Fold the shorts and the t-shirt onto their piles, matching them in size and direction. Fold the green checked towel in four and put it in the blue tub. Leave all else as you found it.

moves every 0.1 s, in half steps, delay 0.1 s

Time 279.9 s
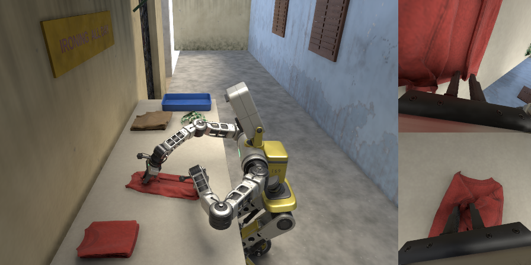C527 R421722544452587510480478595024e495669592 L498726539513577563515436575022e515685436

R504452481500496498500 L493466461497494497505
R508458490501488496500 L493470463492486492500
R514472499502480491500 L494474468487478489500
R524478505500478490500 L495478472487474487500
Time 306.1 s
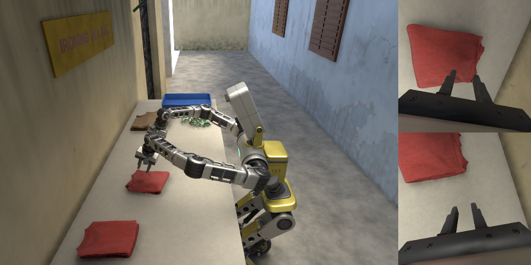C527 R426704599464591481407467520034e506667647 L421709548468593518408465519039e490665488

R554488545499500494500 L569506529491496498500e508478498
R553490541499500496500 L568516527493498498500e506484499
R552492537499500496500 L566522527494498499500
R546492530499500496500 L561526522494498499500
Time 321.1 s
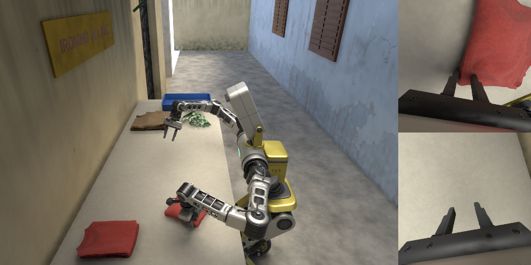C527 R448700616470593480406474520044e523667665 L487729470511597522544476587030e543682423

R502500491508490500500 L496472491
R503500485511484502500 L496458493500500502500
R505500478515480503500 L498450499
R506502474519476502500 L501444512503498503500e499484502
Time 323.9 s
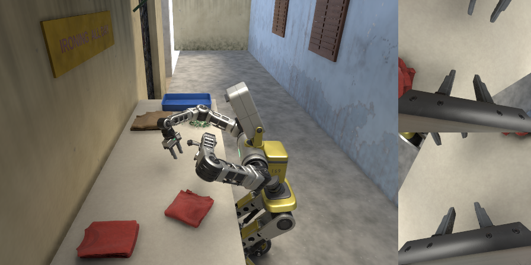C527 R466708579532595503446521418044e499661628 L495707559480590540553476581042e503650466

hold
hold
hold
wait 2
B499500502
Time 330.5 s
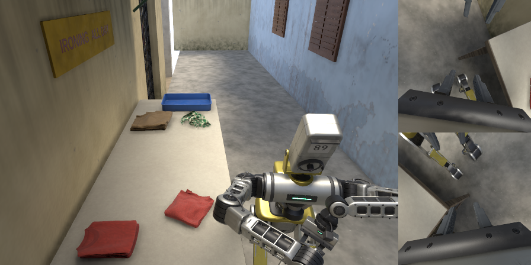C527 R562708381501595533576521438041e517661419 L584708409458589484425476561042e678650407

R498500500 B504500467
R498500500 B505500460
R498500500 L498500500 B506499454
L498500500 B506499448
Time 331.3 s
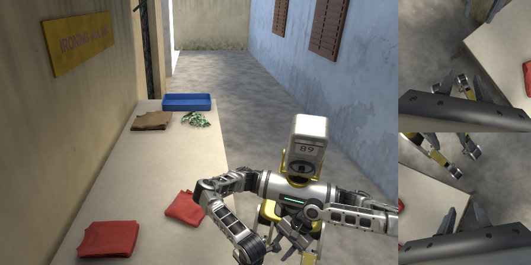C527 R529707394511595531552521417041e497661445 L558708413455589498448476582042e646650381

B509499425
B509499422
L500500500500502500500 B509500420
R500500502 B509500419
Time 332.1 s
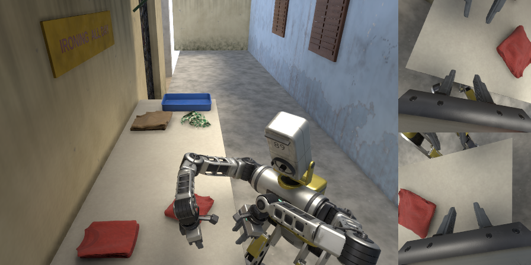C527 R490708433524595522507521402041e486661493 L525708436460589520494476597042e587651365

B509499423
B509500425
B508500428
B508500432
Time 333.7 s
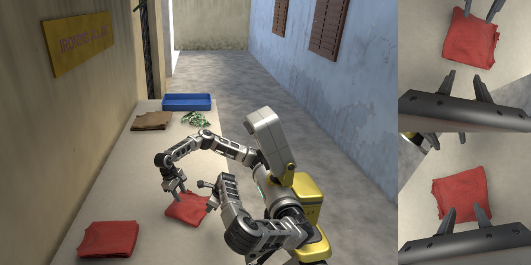C527 R474708490532595506456521413041e501661542 L506708474475589538544476587042e523650382

hold
hold
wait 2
B502500500
B503500500
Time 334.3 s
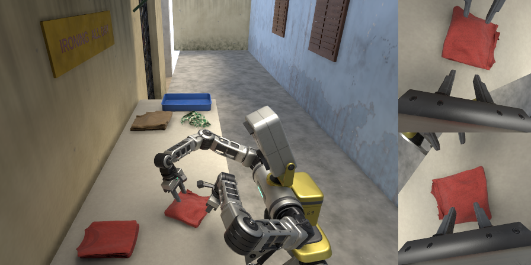C527 R474707490532595506456521413041e501661542 L505708474475589537544476587042e523650382

B505500500
B506500500
B507500500
B508500500
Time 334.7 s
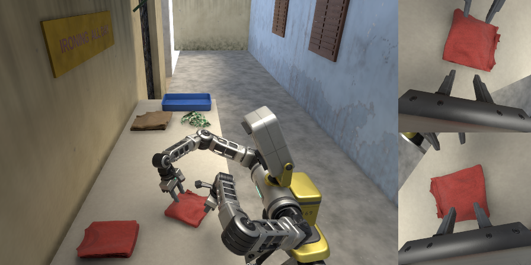C527 R472708489532595506456521413041e499661542 L503708474475589537544476587042e520650382

B509500500
B509500500
B509500500
B510500500
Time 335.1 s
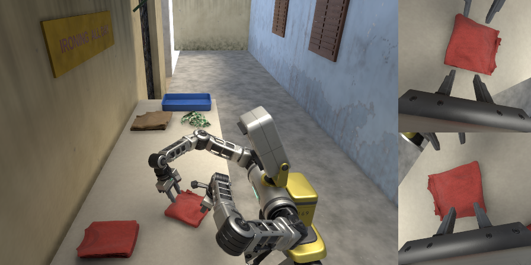C527 R468708489532595506456521413041e495661542 L499708473475589537544476587042e517650381

B510500500
B510500500
B510500500
B509500500
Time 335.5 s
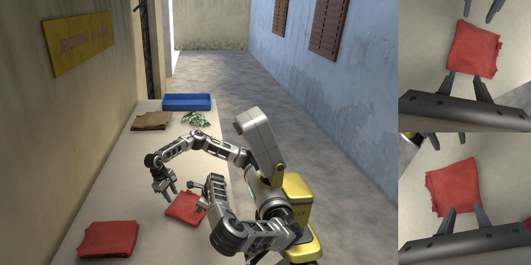C527 R463708489532595506456521413041e490661542 L494708473475589537544476587042e512650381

B508500500
B507500500
B506500500
B505500500
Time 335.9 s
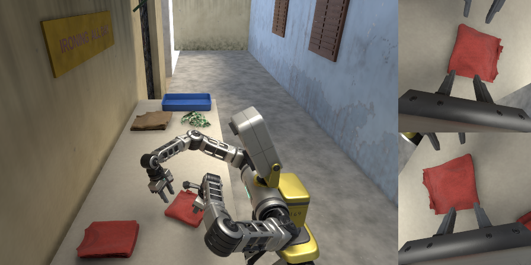C527 R460708488532595506456521413041e487661541 L491708473475589537544476587042e509650381

B504500500
hold
B501500500
hold
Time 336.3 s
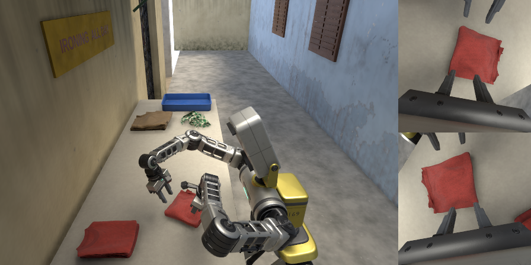C527 R459708488532595506456521413041e486661541 L490708473475589537544476587042e508650381

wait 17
R499506496 L497506497
R499514494 L494514493
R496524491502502500500 L491524490500502500500
R495532489502502500497 L489532488500502500496
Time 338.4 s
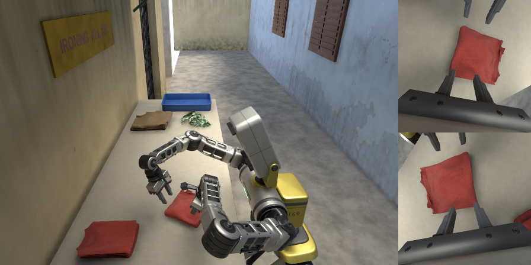C527 R458710487532595506456521413041e485663540 L489710472475589538544476586042e507652379

R497540488502502500500 L489538488
R498544490 L492542492500502500500
R499544494 L495546495
R499544496 L495546497
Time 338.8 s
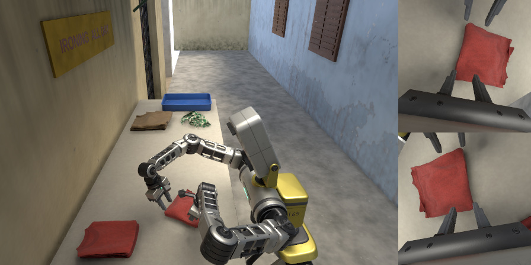C527 R458717485533594507455522414038e484666539 L487717470476589538545476586038e506656378

R501542498 L498540499
R500538500 L500536498
R500530500 L500528500e495506503
R500520500 L500520500
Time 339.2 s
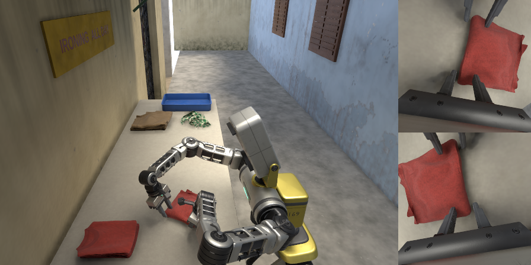C527 R458727485532594507455522414038e482671539 L487727469476589538545476586038e503661379

R500510500 L500508500
hold
hold
hold
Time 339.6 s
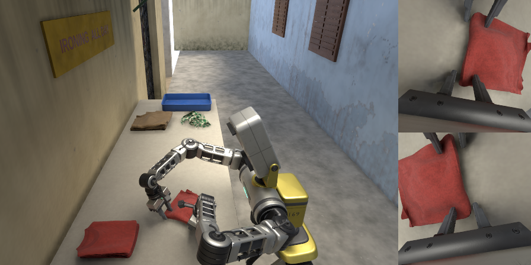C527 R458729485532594507455522414038e482672539 L487729469476589538545476586038e503661379

R500502500 L500502500
R500504500 L500506500
R500508500 L500508500
R500510500 L500508500
R500510500 L500510500
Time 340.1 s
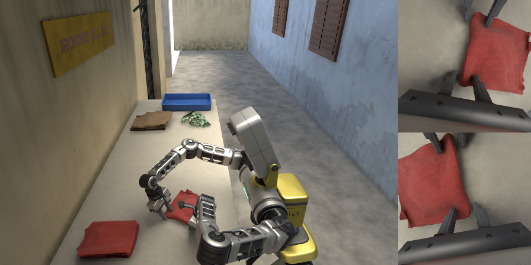C527 R458730485532594507455522414038e482672539 L487730469476589538545476586038e503662379

R500510500 L500512500
R500510500501500498500
hold
hold
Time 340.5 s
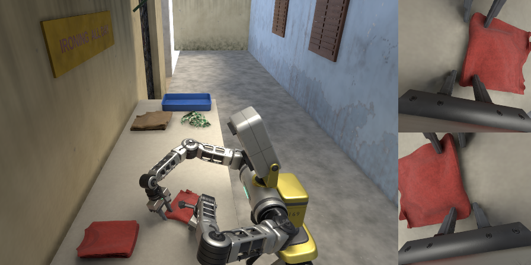C527 R458730485532594507455522414038e482672539 L487730469475589538546477586038e503662379

R500512502502500500495 L500512502501500498495
R501512504502500500490 L503512503501500498490
R504510507501500498500 L504512509
R504510509501500498493 L504510509501500498494
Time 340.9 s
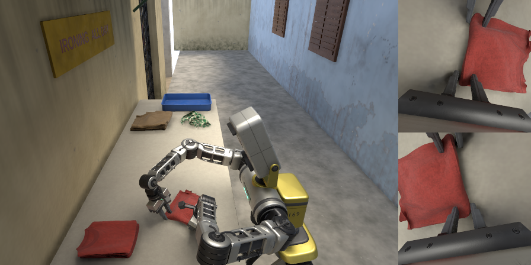C527 R458731484532595506454521414029e482672539 L486730469474589537545477586029e503662379

R505510511 L505510511
R504508509501500498495 L504510509501502498493
R505510511 L505510511
R504508509504500499494 L502510510501500498494
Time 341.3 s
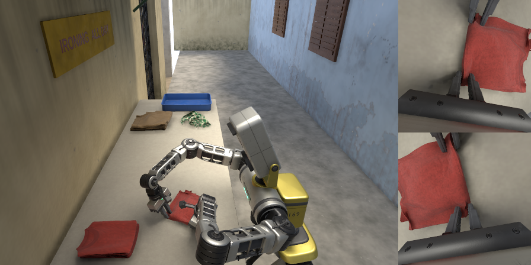C527 R458731485532594506455521413018e482673540 L487730470475589537545477586016e502662380

R505508511504500499500 L502510510
R504508509501500498494 L504510507501500498494
R505508511501500498494 L504510509500502498494
R504510509 L506512507
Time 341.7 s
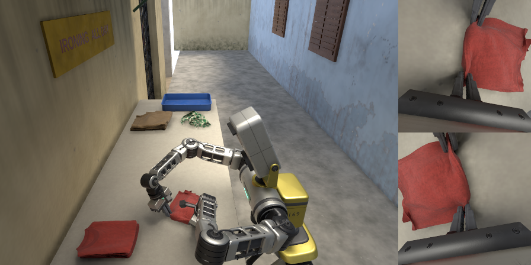C527 R459731487533594507455522414005e483673542 L488730472475589538545476586008e501662381

R502510510 L506512507500500498500
hold
R501510506
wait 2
R501500504e502492500 L504504501
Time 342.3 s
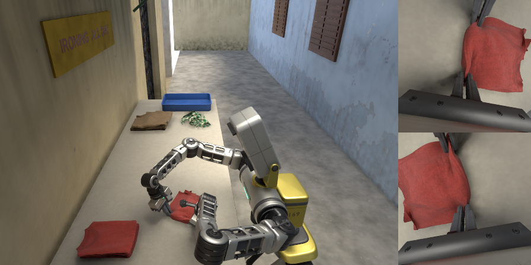C527 R459731487533594507455522414005e483673542 L488730472475589538545476586007e501662382

R500490502 L502494501498500499500
R500476500 L500482502496500501500
R500464498498500500500 L500468500496500501500
R500456502497500503500 L503458503494500501500
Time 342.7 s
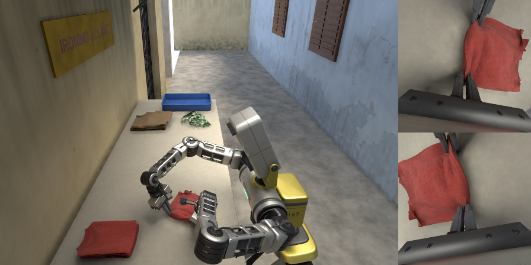C527 R459726487533594506455522414004e483670542 L488726472475590536545478586007e502659383

R504452507495500503500 L504454507495500503500
R507450511495500503500 L505454511495500503500e509462519
R507452513495500503500 L505454513495500503500
R507452513493500504500 L507454513493500504500
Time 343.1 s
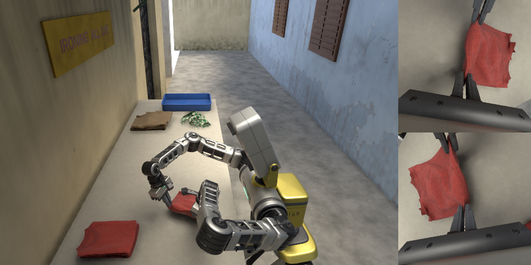C527 R460715489530595503454517413004e486665547 L489716474473591532546483587007e504651386

R505452513493500504500 L507454511493500504500
R505452511493500504500 L505454511491500504500
R506452509491500504500 L505454511491500504500
R505452511491500504500 L507454511491500504500
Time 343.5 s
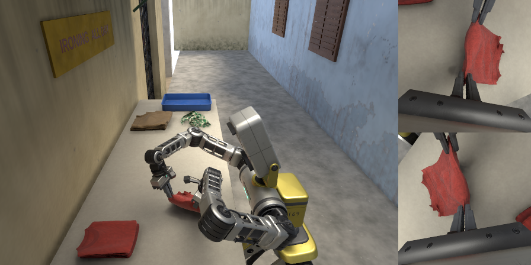C527 R462705492527596496454510412004e489661552 L490706477470592526546490588007e506645391

R507454511491500504500e517480521 L507454511491500506500
R506456509491500504500e517480519 L505458511491500506500
R504460509493500504500 L504462509491500504500
R502470508494500501500 L502470508
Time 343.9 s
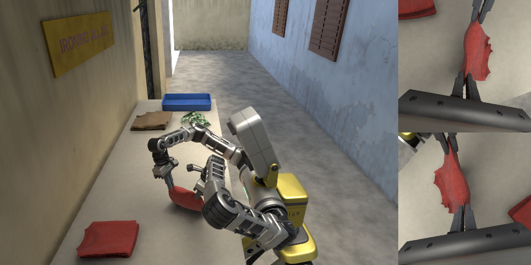C527 R463695494524597490454502411004e492657556 L492696479466592520546498589007e508639396

R501480506496500501500 L501480506496500501500
R500490502 L500490502
hold
R500500500
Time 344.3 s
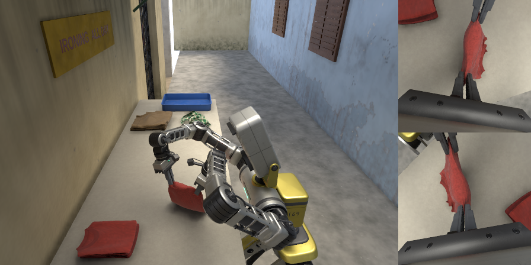C527 R463692495523597489454501411004e493656557 L492693480466592518546500589007e509638398

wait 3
R502490501497502503500 L500490500499502502500
R503480505495504503500 L500478500497504503500
R504468509495506503500 L500466500495506503500
R504458507493506504500 L500460498493506504500
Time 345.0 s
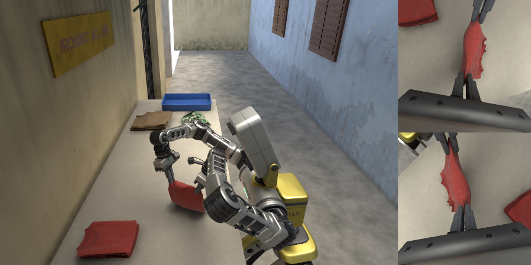C527 R464689496521597486452498412004e495655559 L492690480465592517548502588007e510636398

R506448507491508506500 L500450498489508507500
R504444507489512507500 L498446499487510507500
R500450502486516510500 L494450493486516510500
R497460495486522510500e524484521 L490460486486524512500
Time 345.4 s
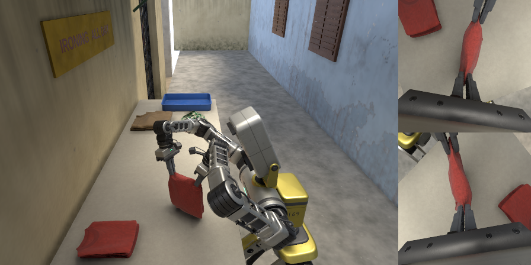C527 R464678497515596477445489417004e498652562 L492679479462591513554511583007e513633400

R495470487488526511500 L479470472488526511500
R489478480490526511500 L470478460490526511500
R486484475492524508500 L466486453492524508500e505514453
R485488473492522508500 L464488453492522508500
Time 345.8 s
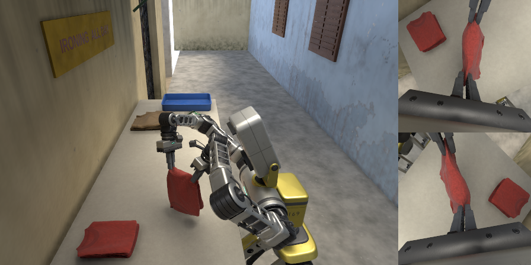C527 R463671494502594467432477430004e501649564 L487673472457589513568523570007e514635393

R483490473492522508500 L462490454492522508500
R482492476492522508500 L463492456492522508500
R482492476492522508500 L461492456492522508500
R482492476492522510500 L457492459492522510500
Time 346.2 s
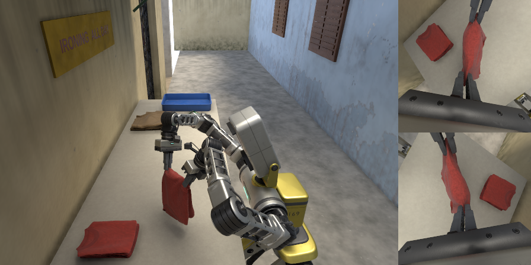C527 R459669488490592462423469444004e502648563 L478671462454587515577531556007e514640383

R479494474495522512500 L456494461495522512500
R475494475495520514500 L454494462495520514500
R474494476495520514500 L450494465495520514500
R472496478495520514500 L449494467495520514500
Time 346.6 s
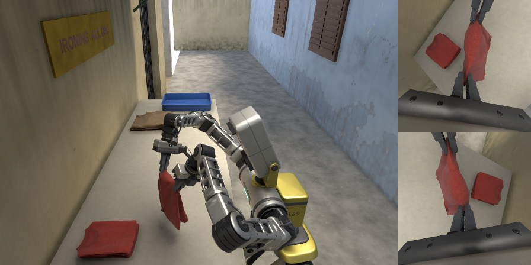C527 R454668483476589460419459459004e502646561 L468669453449584519581541541007e514646376

R472496476495520514500 L449496469495520514500
R472496476495520514500 L449496469495520514500
R470496478495520514500 L448496471495520514500
R468496479495520514500e504484481 L448498471495520514500
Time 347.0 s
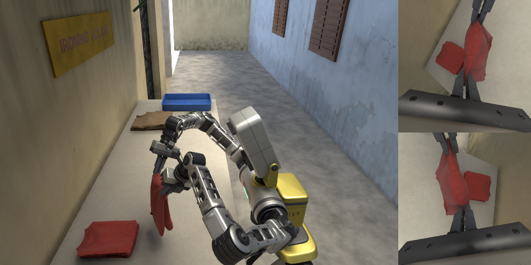C527 R448667478461584462418450473004e501644558 L457668446444579525582550527007e514652371

R466496479495518514500 L446498474495520514500e503518485
R464496480495518514500 L446496474495520514500
R462498480495518514500 L445496476495518514500
R462498478497518515500 L445498476497516515500
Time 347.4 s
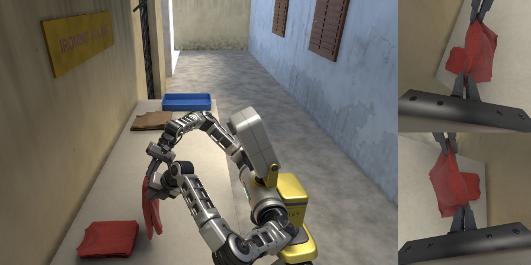C527 R440666473448578466420441487004e501641553 L445668441440574531580559513007e514656369

R458498479498514517500 L443498479498514517500
R456498482498510517500 L444498481498510519500
R457500484498508517500 L447498484498508517500
R459498485498508517500 L453498485499508515500
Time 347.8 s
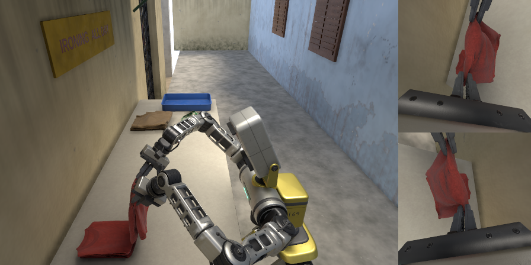C527 R432666469437572470426433495004e500640548 L434667436435568535574568505007e512660368

R469498489499506513500 L464498488499506513500
R478500493500504508500 L473500492500504508500
R489498497
L496500501500500502500
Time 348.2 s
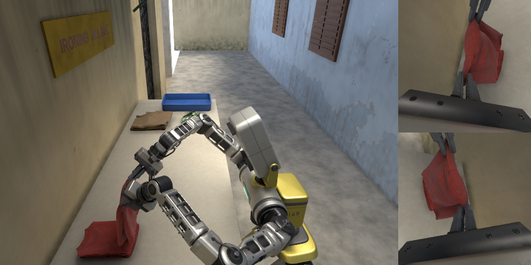C527 R424666466429565473433426499004e498640544 L425667433431562538567574501007e511663368

L500498502
R500500500
hold
hold
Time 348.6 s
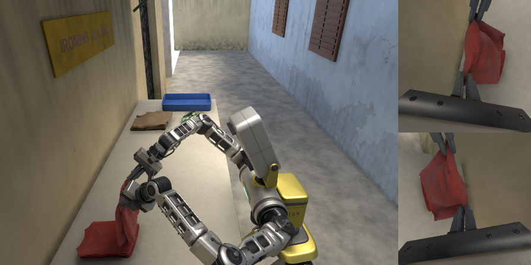C527 R424666466429565473433426499004e498640543 L425667434431562538567574501007e511663368

hold
hold
hold
hold
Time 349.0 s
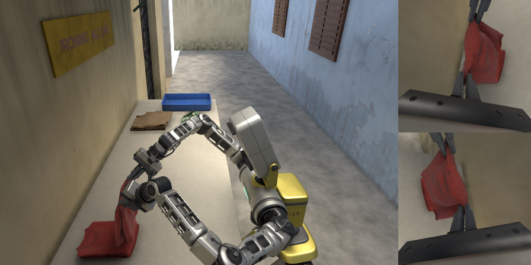C527 R424666466429565473433426499004e498640543 L425667434431562538567574501007e511663368

hold
hold
hold
hold
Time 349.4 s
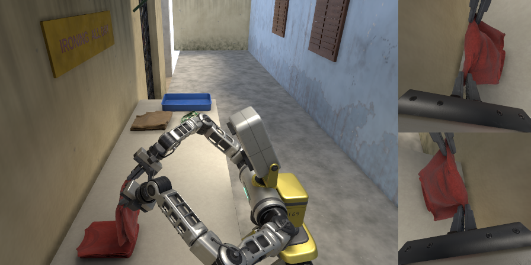C527 R424666466429565473433426499004e498640543 L425667434431562538567574501007e511663368

hold
hold
hold
hold
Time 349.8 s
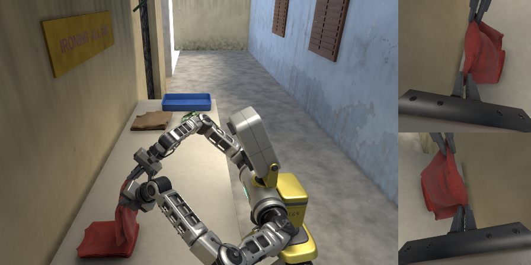C527 R424666466429565473433426499004e498640543 L425667434431562538567574501007e511663368

hold
hold
R490500500500500502500 L489500498499500502500
R477502499499500506500 L479500499499500506500
